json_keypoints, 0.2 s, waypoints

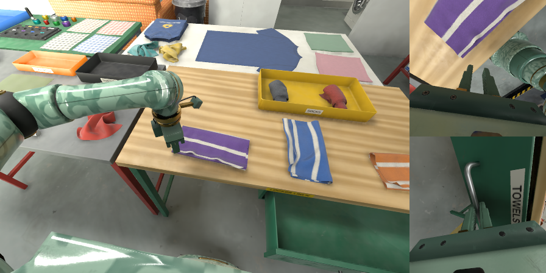R 172 -468 738, 79 -1 -61, 61 0 79, 10. L 418 158 962, 0 0 -100, -86 -50 0, 22. Base. Head 10 52. Camera 127 13 1405, 61 11 -79, 17 -99 0
{"right": {"points": [76.8, -466.9, 810.7, 163.1, -467.6, 725.9, 181.2, -467.6, 749.6]}, "left": {"points": [417.6, 157.5, 1082.3, 399.6, 146.9, 962.3, 436.3, 168.2, 962.4]}, "base": [0.0, 0.0, 0.000], "head": [0.173, 0.907]}

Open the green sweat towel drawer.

{"right": {"points": [65.4, -467.3, 810.9, 152.0, -467.8, 726.7, 168.7, -467.9, 748.3]}, "base": [-0.1, 0.0, 0.000]}
